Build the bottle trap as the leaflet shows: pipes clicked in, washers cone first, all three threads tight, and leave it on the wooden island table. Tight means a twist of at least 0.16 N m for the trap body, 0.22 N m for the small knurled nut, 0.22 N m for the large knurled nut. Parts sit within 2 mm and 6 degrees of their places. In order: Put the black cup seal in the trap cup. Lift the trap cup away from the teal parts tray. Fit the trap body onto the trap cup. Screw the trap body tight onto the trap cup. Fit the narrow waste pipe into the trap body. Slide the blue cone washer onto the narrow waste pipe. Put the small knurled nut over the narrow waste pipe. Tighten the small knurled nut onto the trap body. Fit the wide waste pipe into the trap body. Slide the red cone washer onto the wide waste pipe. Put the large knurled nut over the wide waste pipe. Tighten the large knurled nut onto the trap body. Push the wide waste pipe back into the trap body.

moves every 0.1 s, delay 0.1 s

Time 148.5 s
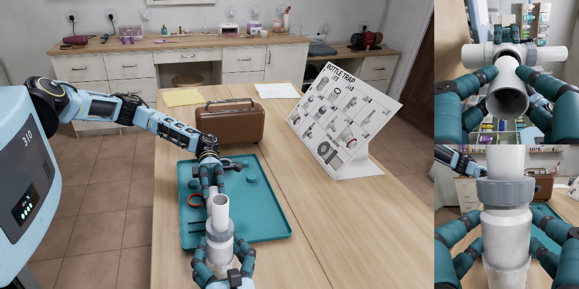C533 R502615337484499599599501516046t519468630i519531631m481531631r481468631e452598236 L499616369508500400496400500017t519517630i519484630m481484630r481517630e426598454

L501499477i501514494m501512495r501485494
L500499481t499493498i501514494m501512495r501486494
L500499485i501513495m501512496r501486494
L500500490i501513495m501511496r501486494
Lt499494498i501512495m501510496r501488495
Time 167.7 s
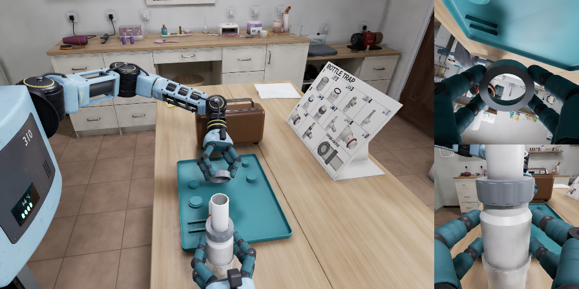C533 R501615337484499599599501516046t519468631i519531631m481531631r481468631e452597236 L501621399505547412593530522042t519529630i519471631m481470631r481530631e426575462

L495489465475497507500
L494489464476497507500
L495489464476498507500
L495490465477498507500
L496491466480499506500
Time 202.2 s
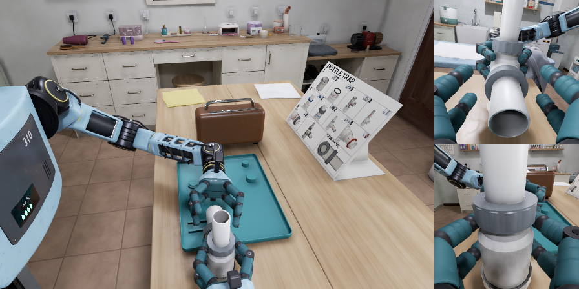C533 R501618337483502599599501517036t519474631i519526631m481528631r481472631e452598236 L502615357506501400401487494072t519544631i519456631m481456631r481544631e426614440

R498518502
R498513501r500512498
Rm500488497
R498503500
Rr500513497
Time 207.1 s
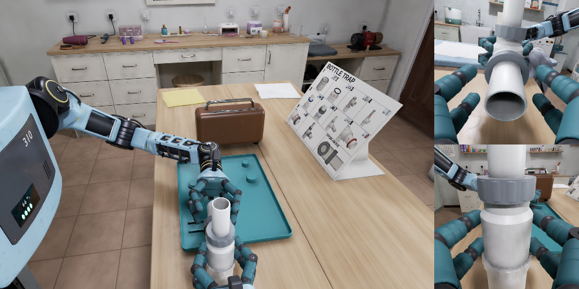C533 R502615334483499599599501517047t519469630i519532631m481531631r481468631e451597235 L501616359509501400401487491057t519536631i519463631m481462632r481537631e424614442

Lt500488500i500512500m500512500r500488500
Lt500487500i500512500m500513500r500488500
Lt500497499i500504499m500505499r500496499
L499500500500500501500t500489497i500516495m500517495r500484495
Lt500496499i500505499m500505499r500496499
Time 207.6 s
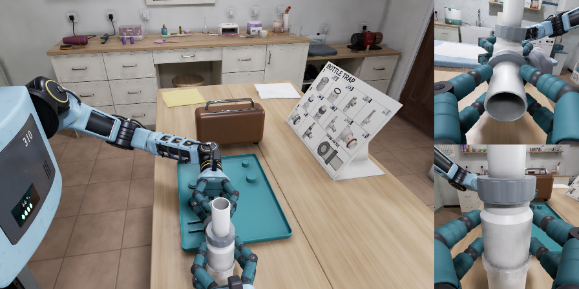C533 R502615334483499599599501517047t519469630i519532631m481531631r481468631e451597235 L501615358509501400401488491026t519521631i519478631m481478632r481522631e424614442

Lt500488496i500516494m500517494r500484494
Lt500483493i500525489m500526488r500474489
hold
L498499501t499490496i500516494m500516493r500485494
L498498506501500500500t499492497i500514495m500514494r500487495
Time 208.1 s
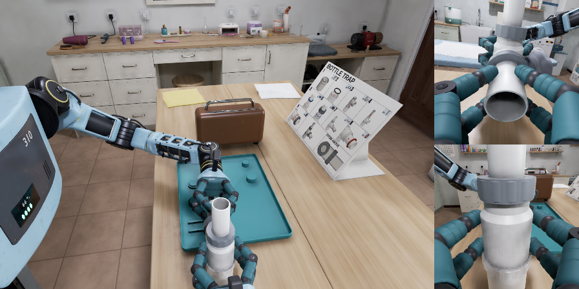C533 R502615334483499599599501517047t519469630i519532631m481531631r481468631e451597235 L501616358509501400401487491016t520516629i519484630m481483630r481516630e424614442

L497498509503500500500t499493498i500512496m500513495r500488496
L498498504
L499499496t499493498m500513495r500488496
L500499488i500512496m500512496r500488496
L500499485t499493498i500511496m500511496r500489496
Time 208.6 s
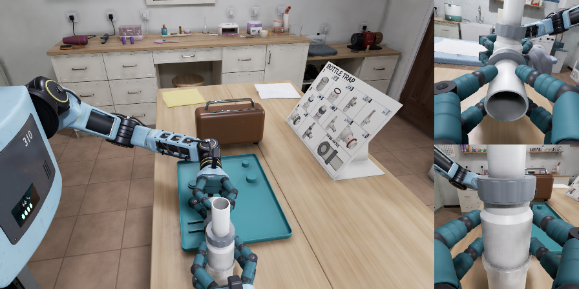C533 R502615334483499599599501517047t519469630i519532631m481531631r481468631e451597235 L501615360509504400401487491017t519517630i519483630m481483630r481517630e424613443

L500499489
Li500510496r500490496
Li500511496r500489496
Lt500492497i500513495m500513495r500488495
L498500498t500491497i500514495m500515495r500486495
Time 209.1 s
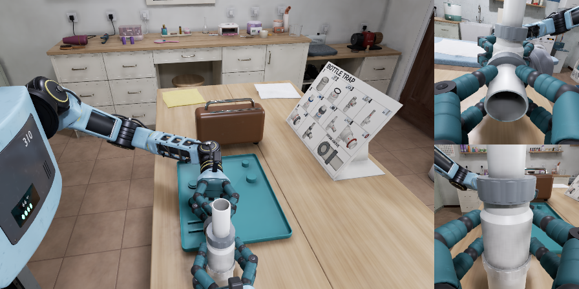C533 R502615333483500599599501517047t519469630i519532631m481531631r481468631e451597235 L501615356509504400401487490017t519517630i519483630m481483630r481517630e425613442

Lt500490496i500515494m500516494r500485494
L498500499
L498500503
L498499504t499491497i500516494r500485494
L498499504
Lt499494498i500510496m500511496r500490496
hold
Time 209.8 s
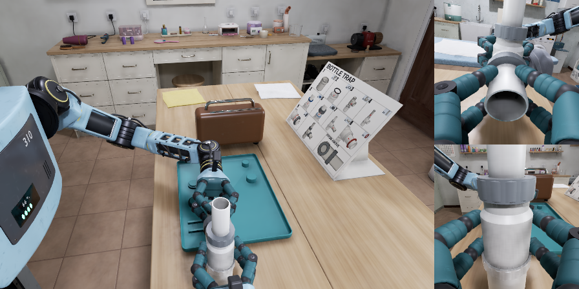C533 R502615334483499599599501517047t519469630i519532631m481531631r481468631e451597235 L501615357509504400401487491017t519516630i519483630m481483630r481517630e425613442

Lt499494498
L499500501
Lt499495498i500509497m500509497r500491497
Lt500498499i500503499m500503499r500497499
Lt500501500i500499500m500499500r500501500
Lt500503500i500497500m500497500r500503500
Lt500505500i500495500m500495500r500505500
Lt500519500i500481500m500482500r500518500
Lt500521500i500475500m500479500r500523500
Lt500516501i500483501m500484501r500517501
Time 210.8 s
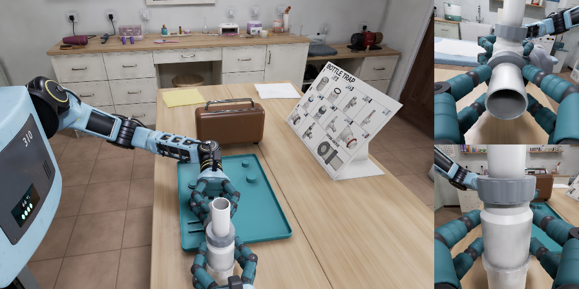C533 R502615334483499599599501517047t519469630i519532631m481531631r481468631e451597235 L501615357509504400401487491049t519533630i519468631m481469631r481532630e425613442

Li500492500r500508500
Lt499501500i500499500m500497500
Lt499500500
L499499500498500500500
L499500499497500503500
L499500499495499523500
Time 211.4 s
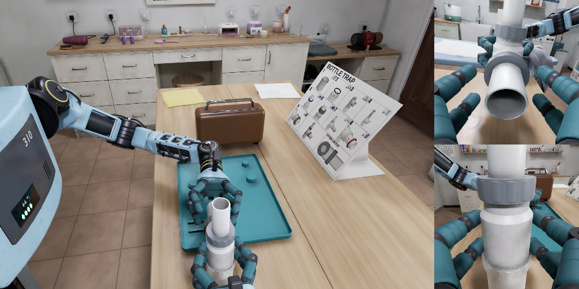C533 R502615334483499599599501517047t519469630i519532631m481531631r481468631e451597235 L501615357509502400401486491064t518540631i519460631m481460631r481539631e425614442

L499499499494499545500
L499499500494500562500e506486510
L499499501494500569500e508483512
L499499501494500572500
L499499501494500573500
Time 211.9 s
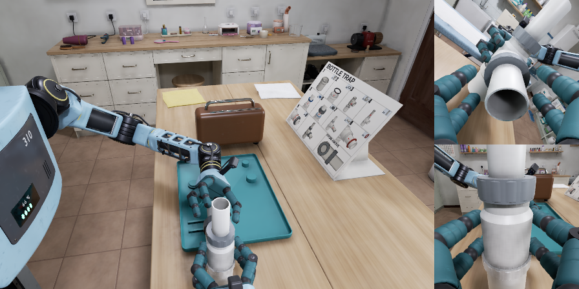C533 R502615334483499599599501517047t519469630i519532631m481531631r481468631e451597235 L501616357508501400432427494064t518540631i519460631m481460631r481539631e426610444

L499499500493500573500
L499499500494500570500
L499499493496500551500
L500499486
L500499480499500511500
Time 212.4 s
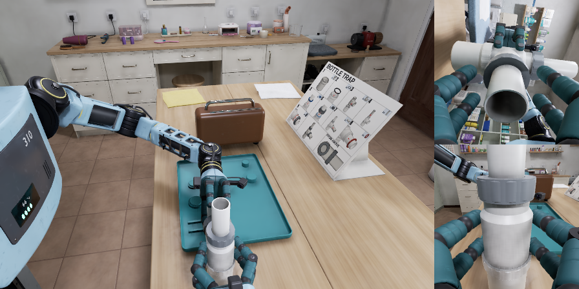C533 R502615334483499599599501517047t519469630i519532631m481531631r481468631e451597235 L500616356508500400517401501064t518540631i519460631m481460631r481539631e429605447

L500500479
L499499485
hold
hold
hold
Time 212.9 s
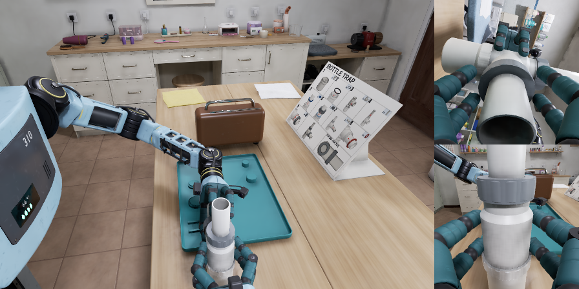C533 R502615334483499599599501517047t519469630i519532631m481531631r481468631e451597235 L500616350508500400522403502064t518540631i519460631m481460631r481539631e431606445

hold
L500500499t500488500i500512500m500512500r500488500
hold
L500500499500500499500t500488500i500512500m500512500r500488500
L499500500500500497500t500498500i500504500m500504500r500496500
L499499500501500486500t500490497i500516496m500517496r500484496
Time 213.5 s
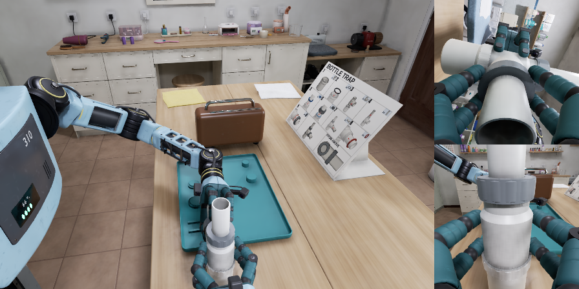C533 R502615334483499599599501517047t519469630i519532631m481531631r481468631e451597235 L500616349508500400522402502045t518530631i519469631m481469631r481531631e431606444

L499499500502500477500t500481494i500530490m500530490r500470490e500502498
L499499501502500478500t500476491i500536485m500536485r500464485
Lt500478493i500535486r500465486
L499500501
hold
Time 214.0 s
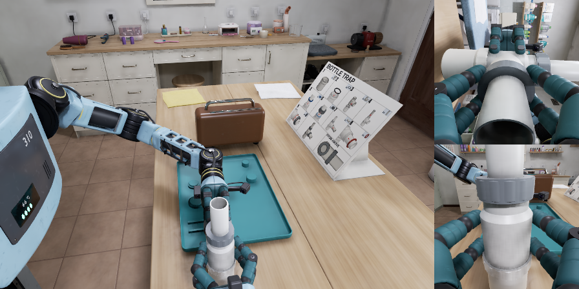C533 R502615334483500599599500517047t519468630i519531631m481531631r481469631e451597235 L500616349508500400500400500041t520528630i519471631m481471631r481529630e431606444

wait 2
Lt499489497i500519495m500518495r500482495
Lt499500500i500499500m500499500r500499500
L499499500500499497500t500502500i500498500m500498500r500502500
L499499503t500504500i500496500m500496500r500504500
L497500514500500498500t500511500i500490500m500490500r500510500
L496500527500500500500t499513500i500489500m500489500r500511500
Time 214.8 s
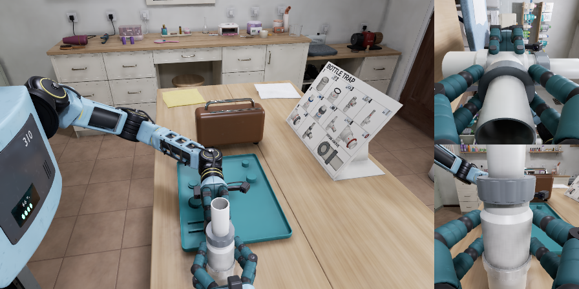C533 R502615334483500599599500517047t519469630i519531631m481531631r481468631e451597235 L501616350508500400498400500048t520531630i519467631m481467631r481532630e431607444

L495500542t499509501i500493500m500491500r500508500
L494500552t499503501m500496500
L494499551
L495499543m500501500
L496499528
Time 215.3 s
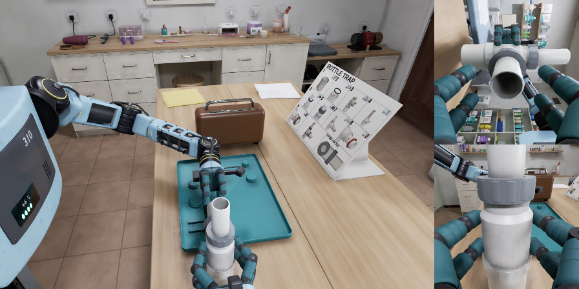C533 R502615334483499599599501517047t519469630i519531631m481531631r481468631e451597235 L499616369509500400499400499066t519541631i519459631m481458631r481541631e424603452

hold
hold
hold
hold
R499511500 L498494507
R499523500 L498488514
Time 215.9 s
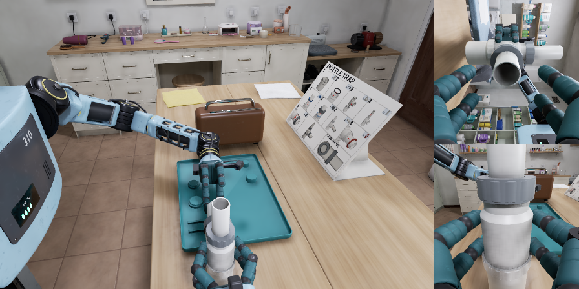C533 R502615334483499599599501517047t519469630i519531631m481531631r481468631e451597235 L498616372508500400499400500066t519541631i519459631m481459631r481541631e422603453

R498530500 L498483521
R499530501 L497481523
R499524500 L497481523
R499517500 L497482521
R499510500 L497487515
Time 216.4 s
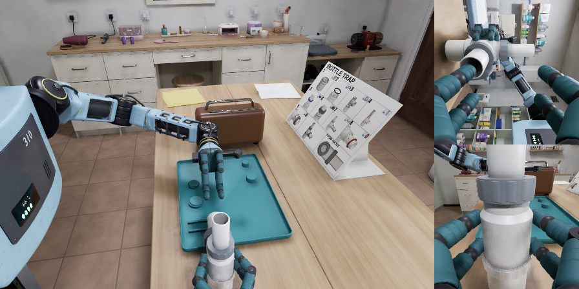C533 R502626334483499599599501517047t519469630i519531631m481531631r481468631e451601238 L498609380508500400499400499066t519541631i519459631m481459631r481541631e420598457

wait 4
Rt500518496i500473492m500472492r500527492
Rt500506499i500491498m500490498r500509498
R499500500500500501500t500499500i500501500m500501500r500499500
Rt500497500i500503500m500503500r500497500
Rt500495500i500505500m500505500r500495500
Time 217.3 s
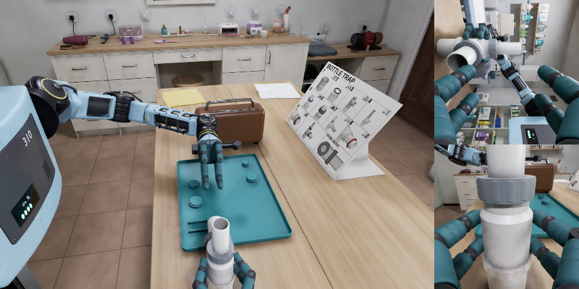C533 R502628334483499599599501517050t519467631i519533631m481533631r481467631e451602239 L497607383508500400499400500066t519541631i519459631m481459631r481541631e419597457

R499499498500500501500t500483500i500517500m500517500r500483500
R501496490500500500500t500479500i500520500m500520500r500480500
R502492481500500499500t500485500i500516500m500516500r500484500
R504487472t500494500i500508500m500508500r500492500
R505484465r500498500
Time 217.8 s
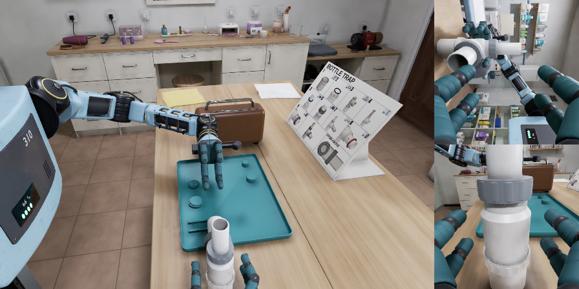C533 R502627332483499599599502517087t519447631i519551631m481551631r481449631e451601238 L498607383508500400499400500066t519541631i519459631m481459631r481541631e419597457

R506480461
R506477460
R505477464
R504481470
R502488481
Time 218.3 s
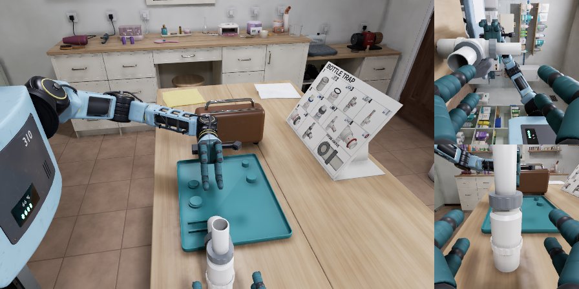C533 R505619315484500599599501516091t519447631i519553631m481553631r481447631e448593231 L497607383508500400499400500066t519541631i519459631m481459631r481541631e419597457

hold
hold
hold
hold
hold
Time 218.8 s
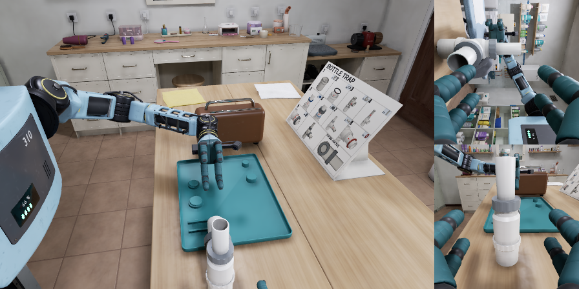C533 R506617312484499599599501516091t519447631i519553631m481553631r481447631e447592230 L498607383508500400499400500066t519541631i519459631m481459631r481541631e419597457

hold
hold
hold
hold
hold
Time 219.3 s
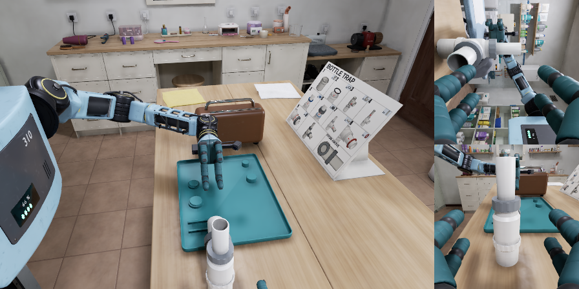C533 R506617312483499599599501517091t519447631i519553631m481553631r481447631e447592230 L497607383508500400499400500066t519541631i519459631m481459631r481541631e419597457

done
